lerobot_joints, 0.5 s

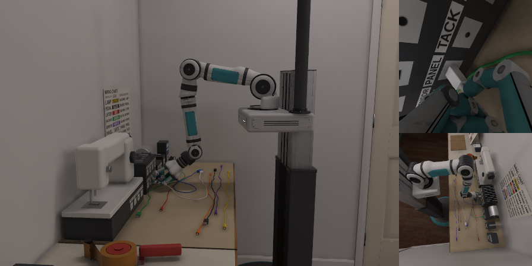R joints 13 70 117 -13 -58 -149, 578 -71 37, 78 2 -63, -54 54 -65, 23, tips 0 25 113, 9 -3 130, -17 -17 83, -7 7 131, -27 -8 147. Torso joints 814. Base. Camera 384 1657 561, -1 -99 -15, -100 1 0
{"j1.pos": 13.2, "j2.pos": 70.4, "j3.pos": 117.3, "j4.pos": -13.1, "j5.pos": -58.5, "j6.pos": -148.8, "grip.pos": 14, "thumb_x.pos": 0.0, "thumb_y.pos": 24.7, "thumb_z.pos": 113.0, "index_x.pos": 9.0, "index_y.pos": -2.6, "index_z.pos": 130.1, "middle_x.pos": -16.9, "middle_y.pos": -16.6, "middle_z.pos": 82.7, "ring_x.pos": -7.4, "ring_y.pos": 6.5, "ring_z.pos": 131.1, "little_x.pos": -27.2, "little_y.pos": -8.2, "little_z.pos": 146.5, "t1.pos": 813.8, "forward.pos": 0.0, "left.pos": 0.0, "turn_left.pos": 0.0}

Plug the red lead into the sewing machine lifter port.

{"j1.pos": 13.2, "j2.pos": 70.4, "j3.pos": 117.4, "j4.pos": -13.1, "j5.pos": -58.6, "j6.pos": -148.8, "grip.pos": 18, "thumb_x.pos": 0.0, "thumb_y.pos": 28.3, "thumb_z.pos": 106.7, "index_x.pos": 15.5, "index_y.pos": -5.3, "index_z.pos": 136.0, "middle_x.pos": -15.8, "middle_y.pos": -16.3, "middle_z.pos": 84.8, "ring_x.pos": -9.4, "ring_y.pos": 13.3, "ring_z.pos": 137.0, "little_x.pos": -27.2, "little_y.pos": -8.4, "little_z.pos": 146.6, "t1.pos": 813.8, "forward.pos": 0.2, "left.pos": 0.0, "turn_left.pos": 0.0}
